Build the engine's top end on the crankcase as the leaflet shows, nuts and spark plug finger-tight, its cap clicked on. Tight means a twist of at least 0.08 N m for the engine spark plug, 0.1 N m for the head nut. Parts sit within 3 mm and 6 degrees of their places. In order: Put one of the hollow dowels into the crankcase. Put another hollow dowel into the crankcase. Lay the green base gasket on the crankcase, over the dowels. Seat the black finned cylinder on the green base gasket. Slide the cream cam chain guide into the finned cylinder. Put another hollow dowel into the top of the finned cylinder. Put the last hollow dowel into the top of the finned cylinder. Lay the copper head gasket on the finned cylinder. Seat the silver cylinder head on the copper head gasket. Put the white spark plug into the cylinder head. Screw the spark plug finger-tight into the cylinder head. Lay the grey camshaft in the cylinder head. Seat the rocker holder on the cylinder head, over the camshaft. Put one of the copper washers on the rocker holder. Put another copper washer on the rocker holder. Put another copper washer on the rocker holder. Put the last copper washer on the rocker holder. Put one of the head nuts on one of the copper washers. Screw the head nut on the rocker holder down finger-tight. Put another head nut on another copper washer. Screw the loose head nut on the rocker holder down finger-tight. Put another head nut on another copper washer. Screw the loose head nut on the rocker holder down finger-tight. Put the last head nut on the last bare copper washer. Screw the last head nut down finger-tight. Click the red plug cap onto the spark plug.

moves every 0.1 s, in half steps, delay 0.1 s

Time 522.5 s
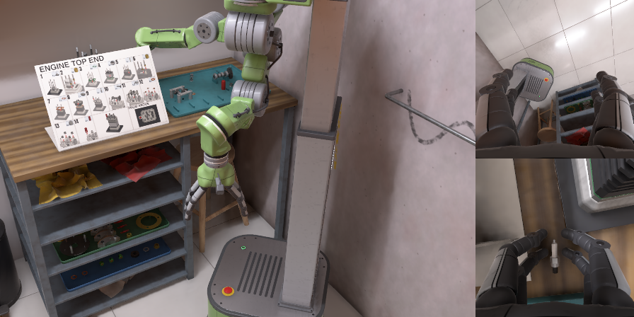C532 R392737734467593483455500590021t518481647i518518646m482519647r482481647e478654711 L490712521500600500401500486126t518574647i518426647m482426647r482574647e512666593

Rt500506500i500496501m500495500
Rt500506500i500494500m500495500r500506500
Rt500506500i500494500m500495500r500506500
Rt500506500i500493500m500495500r500506500
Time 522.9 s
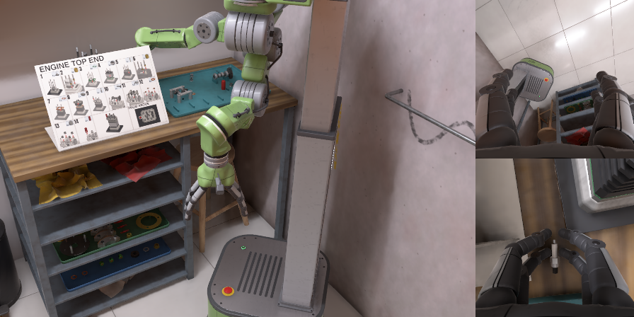C532 R392737734467593483456500590007t518490647i518512647m482513647r482487647e478654711 L490712521500600500401500486126t518574647i518426647m482426647r482574647e512666593

Rt500505500i500493500m500494500r500506500
Rt500502499i500497499m500497499r500504499
Rt500505497i500493496m500492496r500509496
Rt500508495i500488493m500487493r500514493
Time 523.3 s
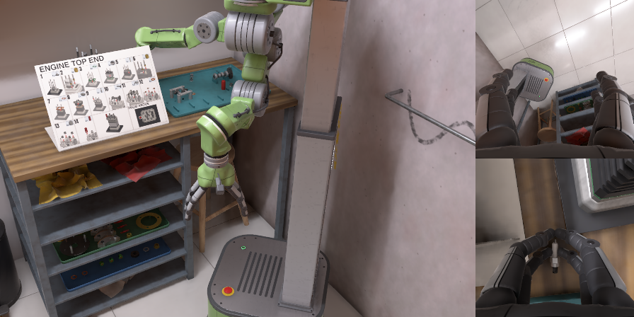C532 R392737734467593483456500590000t518494647i518507647m482511648r482489648e478654711 L490712521500600500401500486126t518574647i518426647m482426647r482574647e512666593

Rt500510495i500486492m500484492r500516492
Ri500487493m500485493
hold
Rt500508496
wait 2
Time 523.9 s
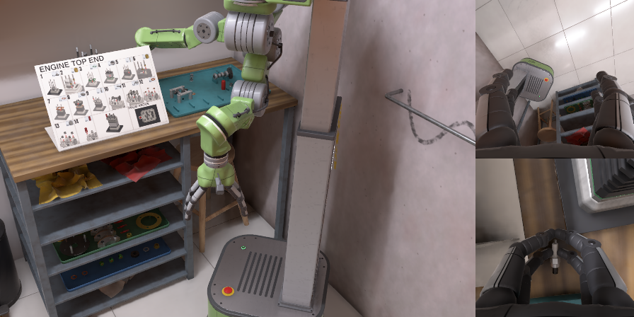C532 R392737734467593483456500590000t518495646i518506646m482510646r482490646e478654711 L490712521500600500401500486126t518574647i518426647m482426647r482574647e512666593

R502498499
R502494499e504506499
R502492499e506510498
R502488499e506512498 Le500500500
R502486499e504508499
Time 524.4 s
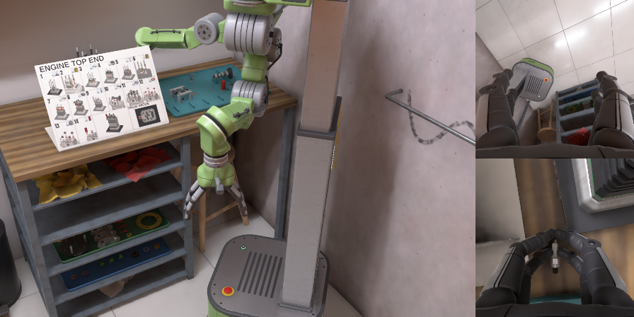C532 R392737734467593483456500590000t518495646i518506646m482510646r482490646e478655710 L490712521500600500401500486126t518574647i518426647m482426647r482574647e512666593

R502486499
hold
hold
hold
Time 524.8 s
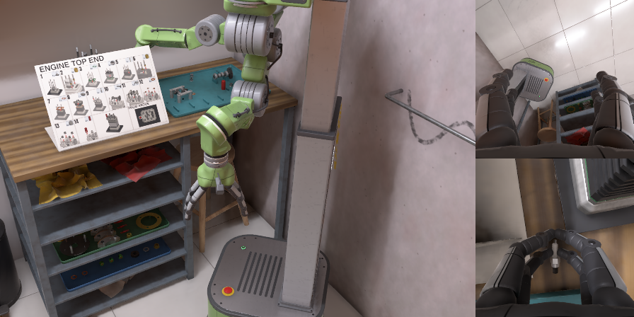C532 R392735734466593483456500590000t518495646i518506646m482510646r482490646e479656710 L490712521500600500401500486126t518574647i518426647m482426647r482574647e512666593

hold
hold
R502486499
R504474499502498499500
R507470504504490499500
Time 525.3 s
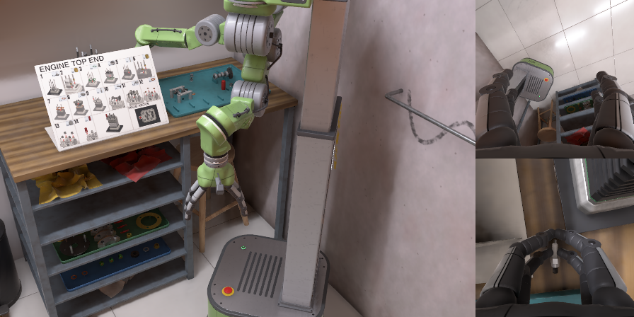C532 R392734734467593483456500590000t518495646i518506646m482510646r482490646e479656710 L490712521500600500401500486126t518574647i518426647m482426647r482574647e512666593

R513474509508482498500
R519480515512470498500
R527490519516458497500
R527496521517450495500
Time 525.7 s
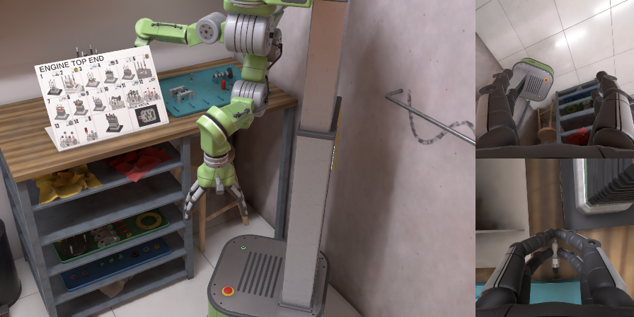C532 R394729735469594484447497585000t518495646i518506646m482510646r482490646e480654710 L490712521500600500401500486126t518574647i518426647m482426647r482574647e512666593

R527500521519448494500
R528500523517448495500
R529502520515448495500
R527500521515448495500
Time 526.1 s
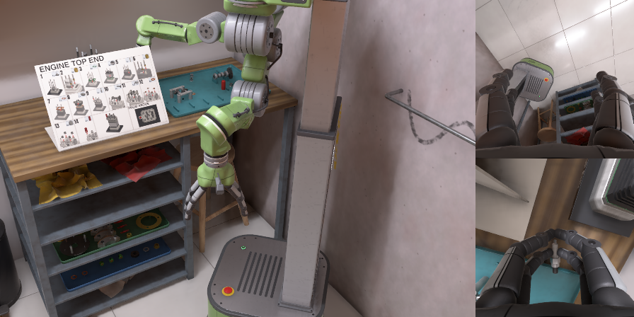C532 R400729741478597487418489556000t518495646i518506646m482510646r482490646e480654712 L490712521500600500401500486126t518574647i518426647m482426647r482574647e512666593

R527502521515448495500
R525500522513448494500
R527500519513448494500
R525498520511448495500
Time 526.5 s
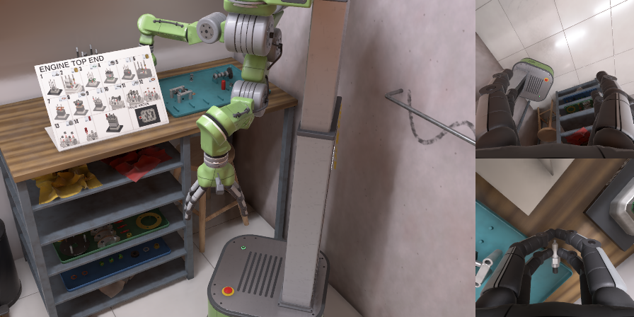C532 R406730745486599490403488519000t518495646i518506646m482510646r482490646e480655713 L490712521500600500401500486126t518574647i518426647m482426647r482574647e512666593

R527500519510448493500
R525496522510448493500
R527500521508446491500
R527498519506446492500
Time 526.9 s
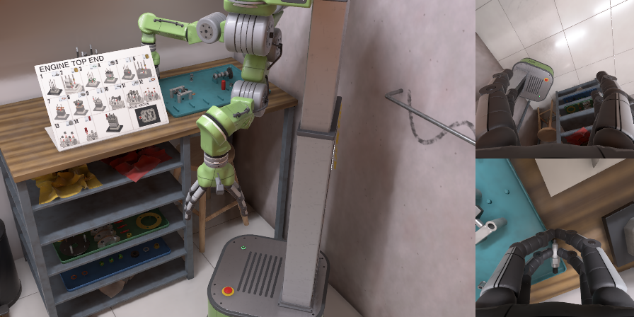C532 R411730750494600494402493480000t518495646i518506646m482510646r482490646e481655714 L490712521500600500401500486126t518574647i518426647m482426647r482574647e512666593

R527498519506446492500
R527496519506448492500
R525494522505448490500
R527494521505446488500
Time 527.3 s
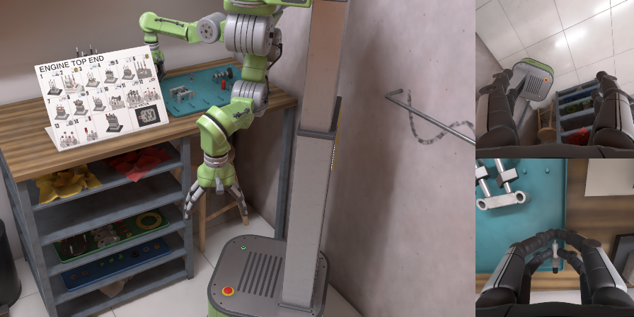C532 R417730754501600497418499443000t518495646i518506646m482510646r482490646e481656715 L490712521500600500401500486126t518574647i518426647m482426647r482574647e512666593

R529496520503446489500
R529496520503448489500
R529494520500448487500
R529494520500448485500
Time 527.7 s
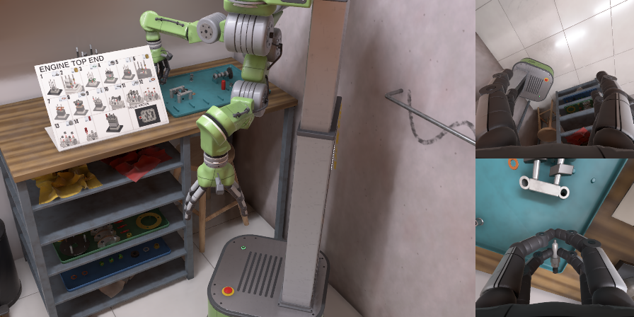C532 R422729759510600502446507416000t518495646i518506646m482510646r482490646e481656717 L490712521500600500401500486126t518574647i518426647m482426647r482574647e512666593

R529494520500448485500
R532494522497448484500
R534496521497448484500
R534496523497448482500
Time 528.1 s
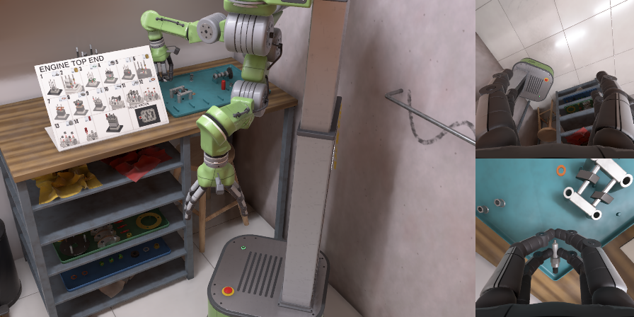C532 R429728764519598506483509402000t518495646i518506646m482510646r482490646e481657718 L490712521500600500401500486126t518574647i518426647m482426647r482574647e512666593

R536498523496450480500
R534498521494454481500
R530506518495460483500
R521514513497474489500
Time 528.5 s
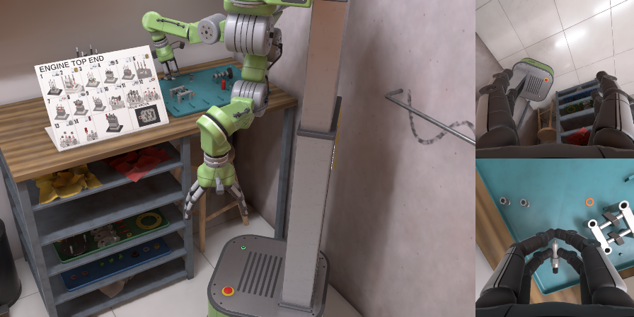C532 R436728769529595511520505402000t518495646i518506646m482510646r482490646e481658719 L490712521500600500401500486126t518574647i518426647m482426647r482574647e512666593

R512522507498486494500
R507524502
R504522499
R501516498
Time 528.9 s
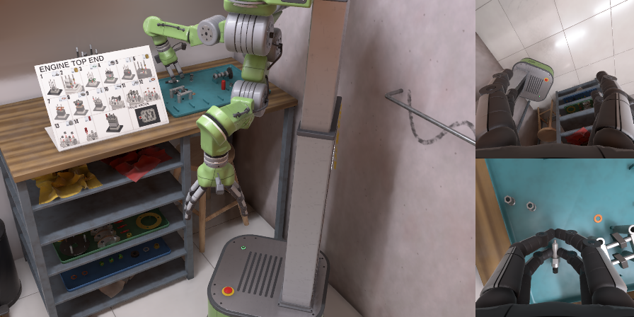C532 R439732772533594513533502406000t518495646i518506646m482510646r482490646e481660719 L490712521500600500401500486126t518574647i518426647m482426647r482574647e512666593

R499510498
R501508498500500500500
R502506499
R502504499
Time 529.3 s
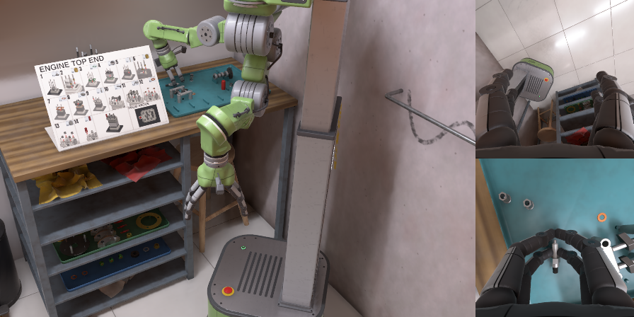C532 R439735771533594513533502406000t518495646i518506646m482510646r482490646e480660720 L490712521500600500401500486126t518574647i518426647m482426647r482574647e512666593

hold
hold
R501498498
Rt500503497i500493496m500491495r500509495
Rt500494500i500504500m500501499r500499499
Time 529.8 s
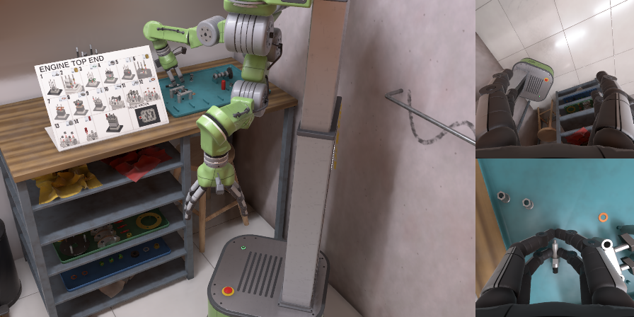C532 R439736771533593513533502406000t518495646i518506646m482510646r482490646e480660720 L490712521500600500401500486126t518574647i518426647m482426647r482574647e512666593

Rt500488501i500511501m500507500r500492500
Rt500488502i500512502m500508501r500491501
Rt500492501i500509501m500508501r500492501
Rm500504500r500496500
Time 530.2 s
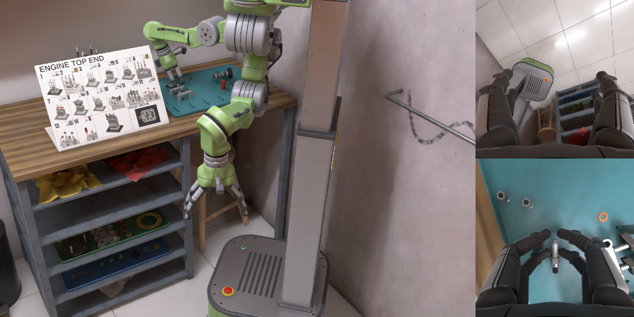C532 R439736771533594513533502406013t518485647i518514646m482515646r482485646e480660720 L490712521500600500401500486126t518574647i518426647m482426647r482574647e512666593

Ri500502500m500501500r500499500
hold
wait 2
R502494499
R502492499499500502500
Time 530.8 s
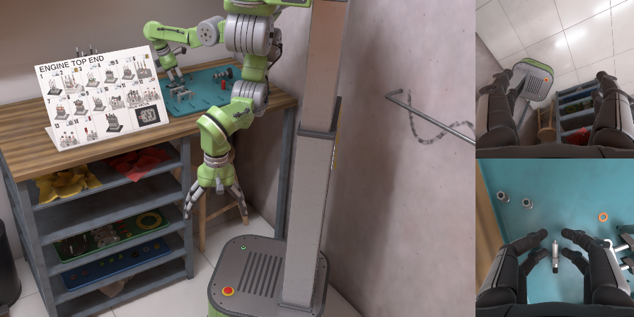C532 R439736771533594513533502406020t518482647i518518647m482519646r482481647e480660720 L490712521500600500401500486126t518574647i518426647m482426647r482574647e512666593

R502486499493500519500
R501482498486500538500
R503478497485500546500
R504480499483500547500
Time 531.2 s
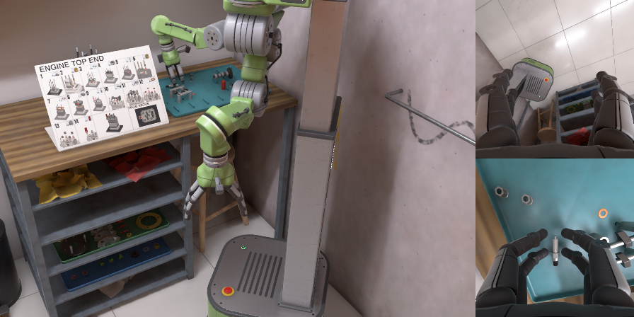C532 R438733771516599507533502406021t518482647i518518647m482519646r482481647e487664719 L490712521500600500401500486126t518574647i518426647m482426647r482574647e512666593

R502484499481498548500
R498488499482498549500
R498492499483500547500
R500496500483500547500
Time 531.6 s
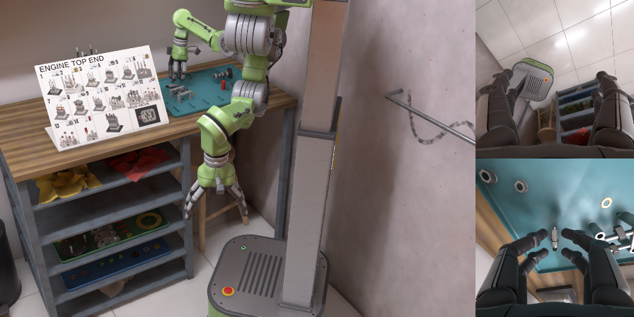C532 R437730770481598495533502406021t518482647i518518647m482519646r482481647e500669717 L490712521500600500401500486126t518574647i518426647m482426647r482574647e512666593

R500498500482500549500
R501502498482500549500
R501506498482500549500
R499510498483500547500
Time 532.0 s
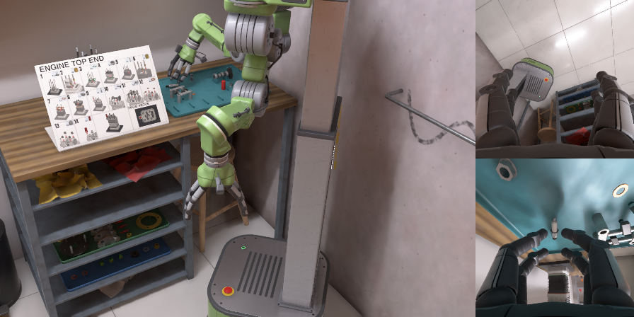C532 R436730770449584483533501406021t518482647i518518647m482519646r482481647e510675717 L490712521500600500401500486126t518574647i518426647m482426647r482574647e512666593

R498512499483500547500
R498512499482500545500
R499508498490500530500
hold
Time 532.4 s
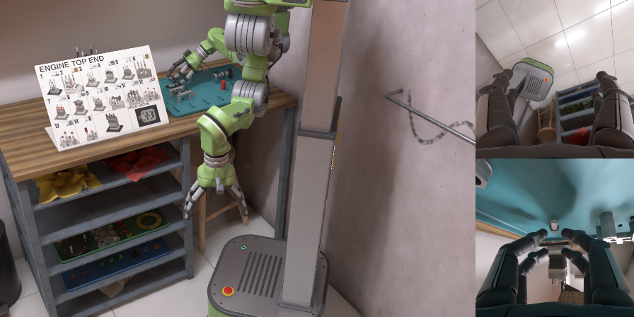C532 R434732770425561474533500406021t518482647i518518647m482519646r482481647e515679718 L490712521500600500401500486126t518574647i518426647m482426647r482574647e512666593

hold
R501498498500502500500
hold
hold
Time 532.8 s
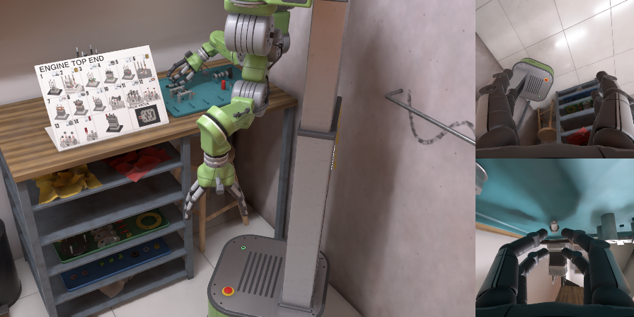C532 R434732770424559474532500405021t518482647i518518647m482519646r482481647e516680718 L490712521500600500401500486126t518574647i518426647m482426647r482574647e512666593

R502498499
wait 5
R501498498
hold
hold
R501504498e497484505
R501510498e497486505
R499510498e497494503
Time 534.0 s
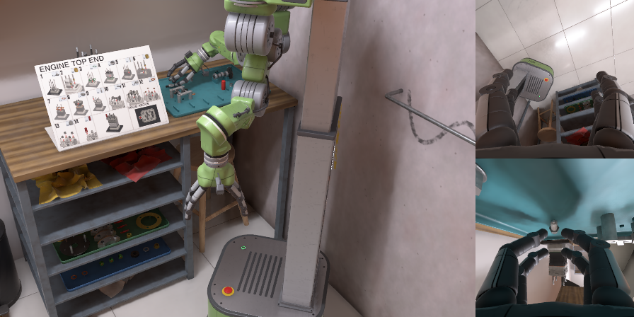C532 R434733770423559474532500405021t518482647i518518647m482519646r482481647e516679718 L490712521500600500401500486126t518574647i518426647m482426647r482574647e512665593

R501510498e498504501
R500504500e500502500
R501506498
R501502498
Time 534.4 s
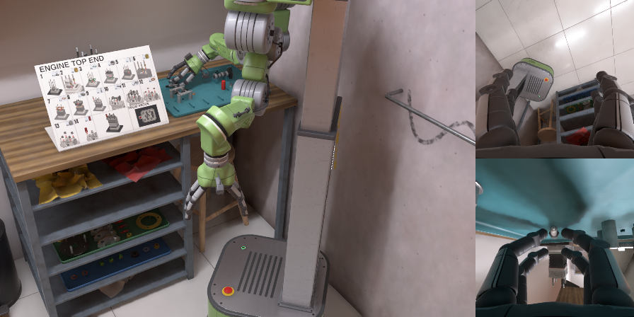C532 R434735770423559474532500405021t518482647i518518647m482519646r482481647e515678719 L490712521500600500401500486126t518574647i518426647m482426647r482574647e512665593

hold
hold
Rt500503500i500497500m500498500r500503500
Rt500505500i500495500m500495500r500505500
Rt500505500
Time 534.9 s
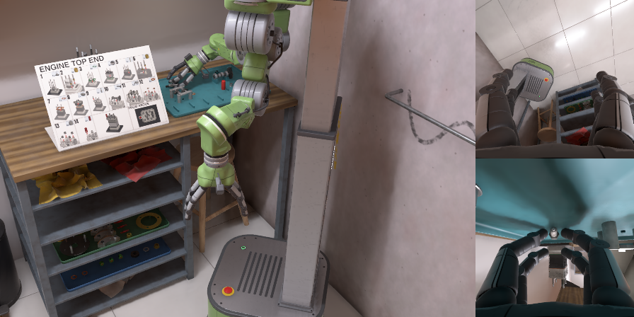C532 R434735769423559474532500405019t518483647i518517647m482518646r482482647e515678719 L490712521500600500401500486126t518574647i518426647m482426647r482574647e512665593

Rt500505500i500495500m500495500r500505500
Rt500505500i500495500m500495500r500505500
Rt500505500i500495500m500495500r500505500
Ri500494500m500495500r500505500
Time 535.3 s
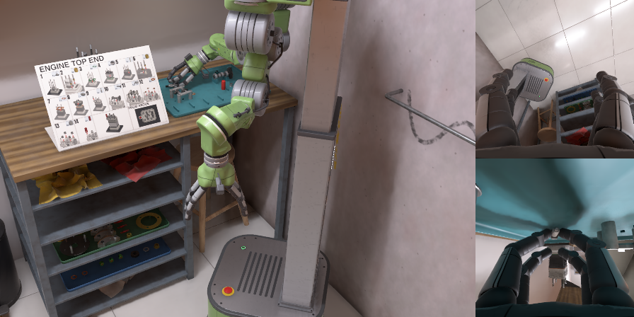C532 R434735769423559474532500405009t518489647i518513647m482512647r482488647e515678719 L490712521500600500401500486126t518574647i518426647m482426647r482574647e512665593

R502498499t500500499i500499499m500495500r500505500
R500496500m500495500r500505500
R500490500t500504498i500496498m500499499r500501499
R499486498t500508498i500490497m500494497r500506497
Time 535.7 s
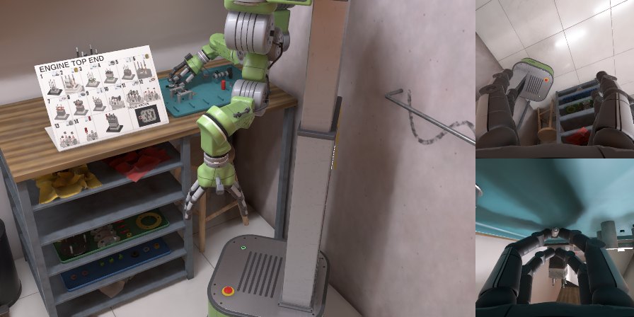C532 R434735769424559474532500405009t518489647i518513647m482507647r482493647e515678719 L490712521500600500401500486126t518574647i518426647m482426647r482574647e512665593

R501484498t500510497i500486495m500491495r500509495
R502484499t500507498i500489496m500493497r500507497
R502488499t500507497i500489496
hold
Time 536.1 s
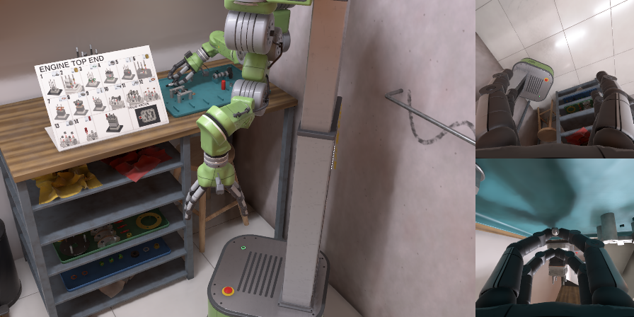C532 R434732769423559474532500405005t518490647i518512647m482506646r482494646e516678718 L490712521500600500401500486126t518574647i518426647m482426647r482574647e512665593

hold
hold
hold
R501486498
R501472498
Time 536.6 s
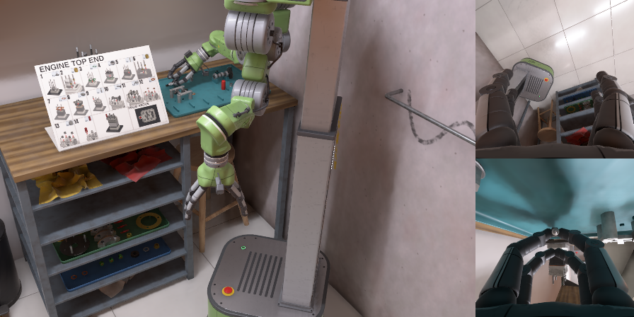C532 R434732769423559474532500405005t518491647i518512647m482506646r482494646e516678718 L490712521500600500401500486126t518574647i518426647m482426647r482574647e512665593

R504460499505496494500
R506452500511490486500
R511450503519484473500t500508497r500507497
R514448504524480463500t500509496i500487495m500492496r500508496
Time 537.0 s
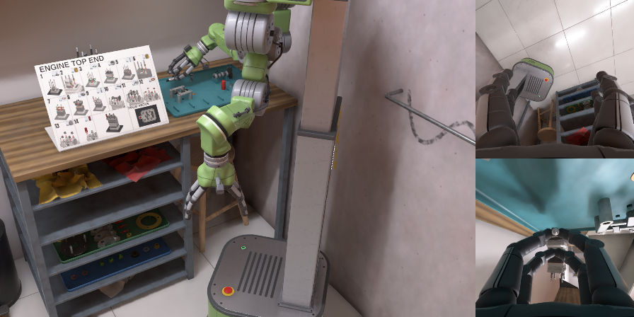C532 R435725769427563474535502406005t518491647i518512647m482506646r482494646e515676717 L490712521500600500401500486126t518574647i518426647m482426647r482574647e512665593

R515444508528480456500t500510495i500486494m500491495r500510495
R517442507532480453500t500511495i500484493m500489495r500511495
R518436505531482451500i500483492m500488494r500512494
R517434501531482451500t500511495
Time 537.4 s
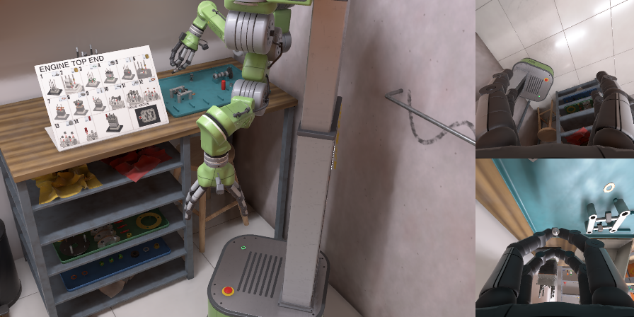C532 R439714771453586481549508413005t518491647i518512647m482506645r482494645e510669719 L490712521500600500401500486126t518574647i518426647m482426647r482574647e512665593

R516436499533482450500i500483493
R517438495533482450500
R519442494531482451500
R520444496531482451500
